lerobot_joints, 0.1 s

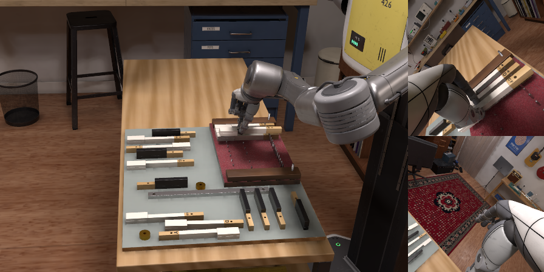R joints 77 74 -28 94 -102 101 -147, 595 -318 502, 0 0 -100, 100 0 0, 104, tips 9 -10 133, 25 112 135, 7 113 135, -11 113 131. L joints 73 35 -93 124 52 -38 7, 442 -98 77, 16 -6 -99, 24 97 -2, 0, tips 17 -40 134, 17 -63 135, 7 -49 68, -11 -47 60. Torso joints 795. Camera 1038 1061 810, -33 -79 -51, -93 37 3
{"right_j1.pos": 77.4, "right_j2.pos": 74.2, "right_j3.pos": -28.4, "right_j4.pos": 94.4, "right_j5.pos": -101.7, "right_j6.pos": 101.0, "right_j7.pos": -146.8, "right_grip.pos": 100, "right_thumb_x.pos": 8.8, "right_thumb_y.pos": -9.9, "right_thumb_z.pos": 133.1, "right_index_x.pos": 24.9, "right_index_y.pos": 112.2, "right_index_z.pos": 134.9, "right_middle_x.pos": 6.5, "right_middle_y.pos": 112.7, "right_middle_z.pos": 135.3, "right_ring_x.pos": -11.4, "right_ring_y.pos": 113.1, "right_ring_z.pos": 131.4, "left_j1.pos": 73.0, "left_j2.pos": 35.1, "left_j3.pos": -92.9, "left_j4.pos": 123.5, "left_j5.pos": 52.3, "left_j6.pos": -38.2, "left_j7.pos": 7.5, "left_grip.pos": 0, "left_thumb_x.pos": 16.7, "left_thumb_y.pos": -39.6, "left_thumb_z.pos": 134.1, "left_index_x.pos": 17.1, "left_index_y.pos": -63.1, "left_index_z.pos": 135.2, "left_middle_x.pos": 7.3, "left_middle_y.pos": -48.9, "left_middle_z.pos": 67.6, "left_ring_x.pos": -10.8, "left_ring_y.pos": -46.5, "left_ring_z.pos": 60.4, "t1.pos": 794.7}

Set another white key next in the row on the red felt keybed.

{"right_j1.pos": 77.4, "right_j2.pos": 74.2, "right_j3.pos": -28.4, "right_j4.pos": 94.4, "right_j5.pos": -101.7, "right_j6.pos": 101.0, "right_j7.pos": -146.8, "right_grip.pos": 100, "right_thumb_x.pos": 8.8, "right_thumb_y.pos": -9.9, "right_thumb_z.pos": 133.1, "right_index_x.pos": 24.9, "right_index_y.pos": 112.2, "right_index_z.pos": 134.9, "right_middle_x.pos": 6.5, "right_middle_y.pos": 112.7, "right_middle_z.pos": 135.4, "right_ring_x.pos": -11.4, "right_ring_y.pos": 113.0, "right_ring_z.pos": 131.4, "left_j1.pos": 72.8, "left_j2.pos": 35.1, "left_j3.pos": -92.8, "left_j4.pos": 123.4, "left_j5.pos": 52.2, "left_j6.pos": -38.0, "left_j7.pos": 7.6, "left_grip.pos": 0, "left_thumb_x.pos": 17.5, "left_thumb_y.pos": -52.3, "left_thumb_z.pos": 129.7, "left_index_x.pos": 19.0, "left_index_y.pos": -50.6, "left_index_z.pos": 130.5, "left_middle_x.pos": 7.2, "left_middle_y.pos": -48.6, "left_middle_z.pos": 68.2, "left_ring_x.pos": -10.8, "left_ring_y.pos": -46.6, "left_ring_z.pos": 60.4, "t1.pos": 794.7}
